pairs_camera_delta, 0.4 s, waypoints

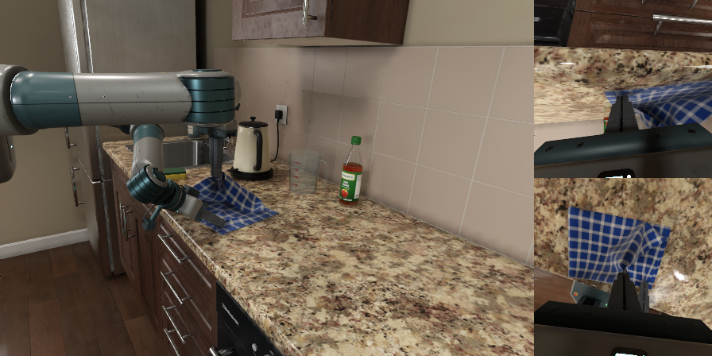R -153 -17 1055, -5 95 32, 74 25 -63, 3. L -136 125 994, 54 43 73, -72 -22 66, 2. Camera 1373, 4 -95 -32

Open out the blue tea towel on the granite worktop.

R: position x=+0 y=+0 z=+0 | L: position x=-1 y=-19 z=-4 rotation rx=-0.4 ry=+0.0 rz=+0.0 grip=-2
